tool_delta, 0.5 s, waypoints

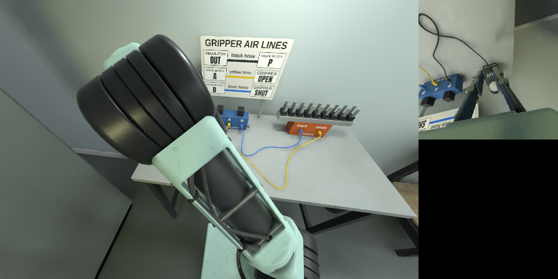R -195 422 552, 4 89 46, -99 -3 14, 27. Base. Camera 607, 0 74 67, 100 0 0

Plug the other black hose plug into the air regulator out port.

done
